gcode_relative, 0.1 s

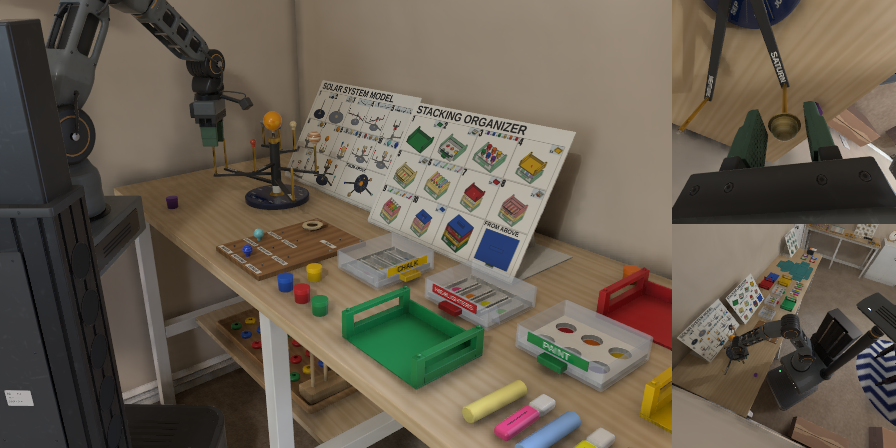R 441 -205 928, 1 0 -100, -100 4 -1, 41. Base. Camera -1048 -607 1285, 93 6 -37, 5 -100 -2

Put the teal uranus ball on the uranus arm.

G91 G1 X0.1 Y-0.1 Z1.2
